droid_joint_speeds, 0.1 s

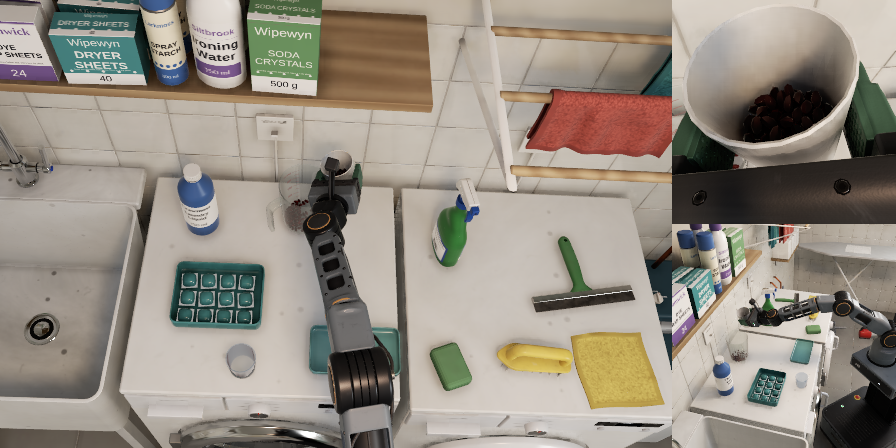R joints 34 50 62 74 -22 95, 649 -481 230, 54 -80 -26, -75 -60 29, 66. Torso joints 487. Camera 111 153 1424, 33 -39 -86, -69 -72 6

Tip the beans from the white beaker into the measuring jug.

[0.04, 0.11, -0.19, 0.16, 0.07, -0.25, 0.35, 0.000]
